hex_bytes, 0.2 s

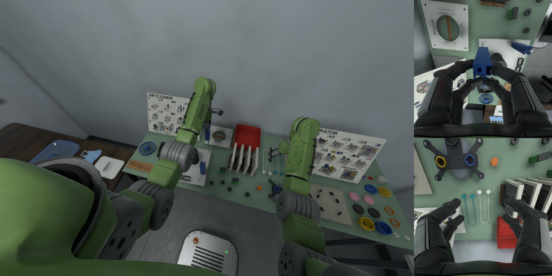R 386 669 379, 0 100 0, -96 0 27, 78, tips 18 -47 146, 18 47 147, -18 47 147, -18 -47 147. L -11 596 544, -1 100 1, -19 1 -98, 13, tips 18 9 146, 18 -20 146, -18 -5 145, -18 5 145. Base. Head 16 52. Camera 878, 0 79 62, 100 0 0

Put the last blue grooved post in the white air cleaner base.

8008008008008008006108008008008008008008008008008008008007FE7FC831800800800FEF800800800800800800800800800800800800800800800800800
